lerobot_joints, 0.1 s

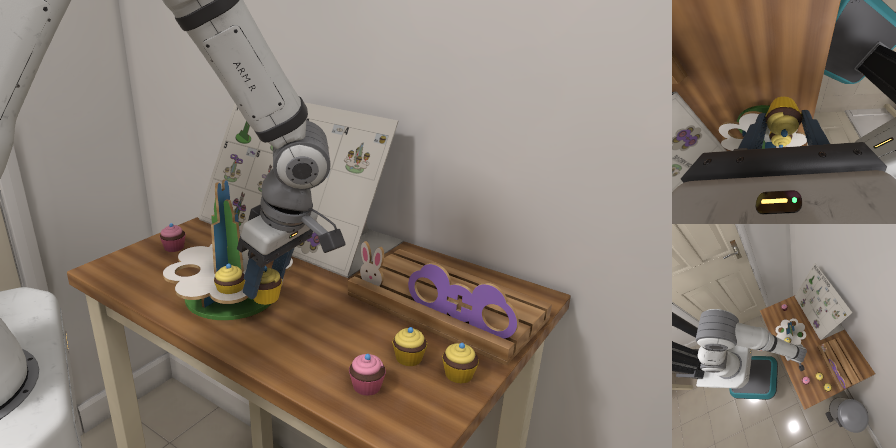R joints -4 26 124 28 42 -138, 449 93 105, -16 30 -94, -88 -48 0, 50. Torso joints 505. Base. Camera 210 -640 553, 40 81 -42, 90 -44 0
{"j1.pos": -3.6, "j2.pos": 26.2, "j3.pos": 124.2, "j4.pos": 27.7, "j5.pos": 41.8, "j6.pos": -138.2, "grip.pos": 45, "t1.pos": 505.0, "forward.pos": 0.0, "left.pos": 0.0, "turn_left.pos": 0.0}

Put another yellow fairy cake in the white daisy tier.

{"j1.pos": -9.1, "j2.pos": 27.0, "j3.pos": 118.6, "j4.pos": 26.1, "j5.pos": 45.9, "j6.pos": -134.0, "grip.pos": 43, "t1.pos": 505.0, "forward.pos": -0.2, "left.pos": 0.0, "turn_left.pos": 0.0}
